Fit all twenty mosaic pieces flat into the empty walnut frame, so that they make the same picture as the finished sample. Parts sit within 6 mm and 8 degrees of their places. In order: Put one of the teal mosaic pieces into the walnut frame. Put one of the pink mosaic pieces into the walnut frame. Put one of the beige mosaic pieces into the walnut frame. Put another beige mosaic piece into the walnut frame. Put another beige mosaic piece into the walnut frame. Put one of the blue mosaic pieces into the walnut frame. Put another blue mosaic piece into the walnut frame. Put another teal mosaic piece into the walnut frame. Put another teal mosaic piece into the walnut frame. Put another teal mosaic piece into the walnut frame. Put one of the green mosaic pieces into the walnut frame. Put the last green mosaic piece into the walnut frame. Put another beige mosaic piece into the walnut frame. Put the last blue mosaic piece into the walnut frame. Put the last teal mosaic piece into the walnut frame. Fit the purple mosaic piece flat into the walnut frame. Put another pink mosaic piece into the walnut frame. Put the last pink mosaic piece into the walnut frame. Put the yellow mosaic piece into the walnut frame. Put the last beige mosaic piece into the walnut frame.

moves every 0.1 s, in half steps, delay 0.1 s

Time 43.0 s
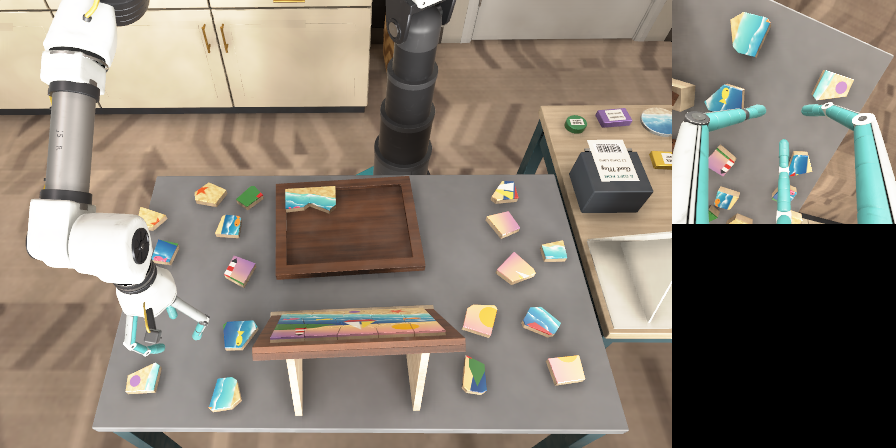C556 R426713335500600501401500510056t500465699i529517700m470517700e426601416

R452510446499456501500
R458522452499460501500
R465528461499466501500
R475528471499474501500
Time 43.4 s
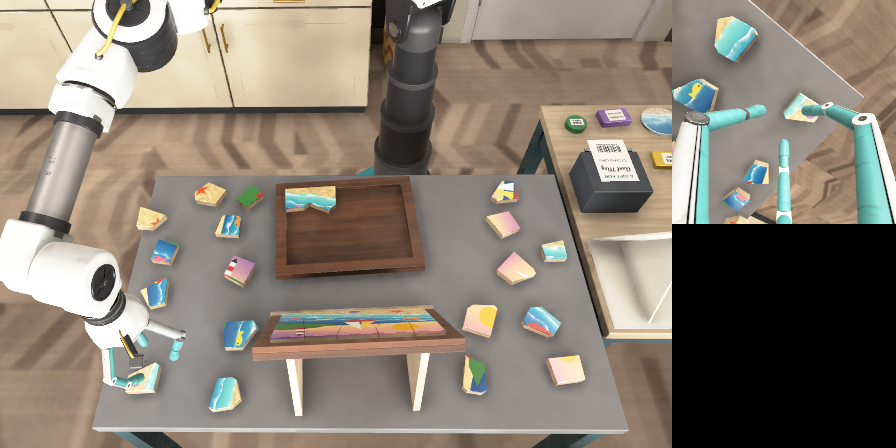C556 R416716324501600501402501482056t500465699i529517700m470517700e434616409

R484520482500482503500
R493508493500490503500
hold
hold
